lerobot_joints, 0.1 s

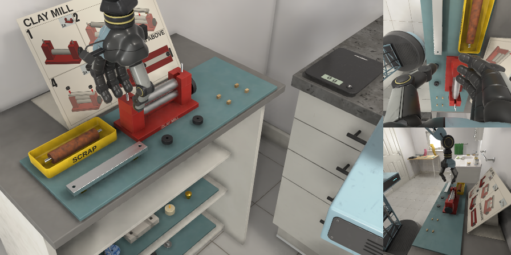R joints -8 28 6 107 -4 45 26, 674 138 167, 0 0 -100, 99 -17 0, 48, tips 0 -37 176, 30 35 178, 0 34 178, -30 35 178. Torso joints 530. Camera 101 723 736, 44 -64 -63, -82 -57 1
{"j1.pos": -8.1, "j2.pos": 28.3, "j3.pos": 5.9, "j4.pos": 106.9, "j5.pos": -4.1, "j6.pos": 45.1, "j7.pos": 25.8, "grip.pos": 32, "thumb_x.pos": 0.0, "thumb_y.pos": -36.9, "thumb_z.pos": 175.9, "index_x.pos": 30.3, "index_y.pos": 34.6, "index_z.pos": 178.2, "middle_x.pos": 0.0, "middle_y.pos": 34.5, "middle_z.pos": 178.3, "ring_x.pos": -30.3, "ring_y.pos": 34.7, "ring_z.pos": 178.3, "t1.pos": 530.4}

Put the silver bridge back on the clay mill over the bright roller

{"j1.pos": -13.3, "j2.pos": 29.4, "j3.pos": 6.3, "j4.pos": 106.3, "j5.pos": -4.2, "j6.pos": 44.6, "j7.pos": 31.3, "grip.pos": 31, "thumb_x.pos": 0.0, "thumb_y.pos": -37.1, "thumb_z.pos": 175.9, "index_x.pos": 30.3, "index_y.pos": 34.7, "index_z.pos": 178.2, "middle_x.pos": 0.0, "middle_y.pos": 34.6, "middle_z.pos": 178.3, "ring_x.pos": -30.3, "ring_y.pos": 34.8, "ring_z.pos": 178.3, "t1.pos": 530.3}
